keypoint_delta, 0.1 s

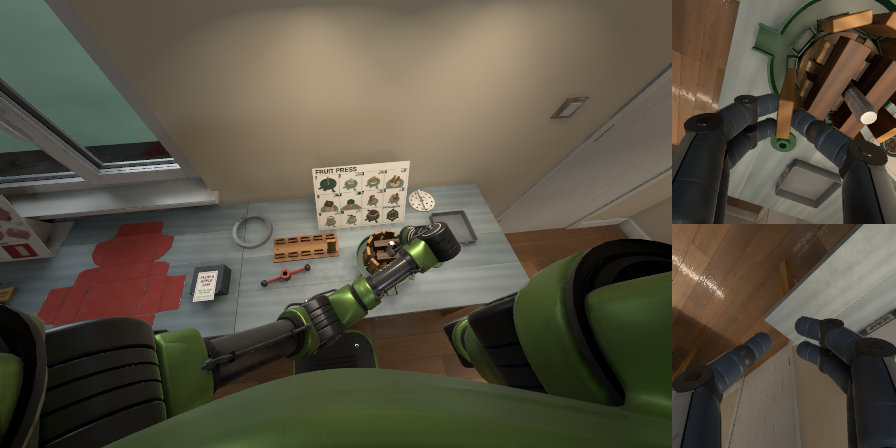R 682 637 119, 10 98 15, -83 0 56, 19, tips 0 -19 145, 12 18 146, -12 18 146. L 230 709 289, 7 100 -6, -40 9 91, 6, tips 0 12 145, 12 -11 146, -12 -11 146. Base. Head -6 59. Camera 950, 0 86 51, 100 0 0

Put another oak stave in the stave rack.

R500500500503500497496500502t500500500i500500500m500500500 L467440505512499497506500508t500480490i500516493m500515493 B500500500
